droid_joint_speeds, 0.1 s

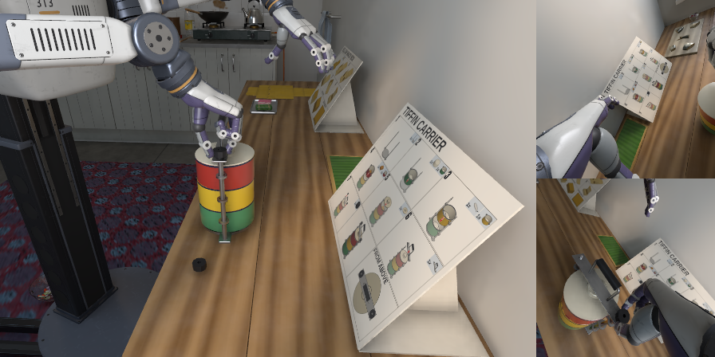R joints 88 42 -92 108 -105 52 -160, 542 -69 213, 0 0 -100, 65 76 0, 11, tips 15 28 125, 16 63 125, 6 45 69, -10 42 62, -22 40 56. L joints 109 57 -102 108 79 -60 39, 578 220 312, 0 0 -100, -96 30 0, 96, tips 15 35 108, 21 -128 108, 4 -128 109, -12 -129 106, -31 -124 85. Torso joints 739. Base. Camera 867 -586 473, -35 81 -47, 91 41 1

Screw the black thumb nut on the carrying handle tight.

[0.00, 0.00, 0.00, -0.01, 0.00, 0.00, -0.01, 0.84, 0.000, -0.026, 0.001, -0.003, 0.025, 0.000, 0.000, 0.000, 0.000, 0.000, 0.000, 0.000, 0.000, 0.000, 0.000, 0.00, -0.01, 0.00, -0.01, 0.00, 0.00, 0.00, 0.00, 0.000, 0.000, 0.000, 0.000, 0.000, 0.000, 0.000, 0.000, 0.000, 0.000, 0.000, 0.000, 0.000, 0.000, 0.000, 0.000, 0.000, 0.000, 0.00]
